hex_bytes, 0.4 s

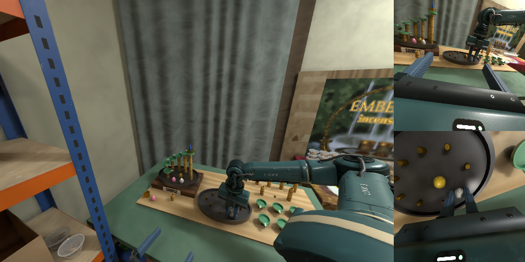R 143 490 410, 0 100 0, 85 0 -52, 21. L -70 417 251, 54 -7 84, 84 0 -54, 110. Base. Head -38 18. Camera 528, 0 31 95, 100 0 0

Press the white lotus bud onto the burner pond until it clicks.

8008007ED800800800D19800800800800800800000800800800800800
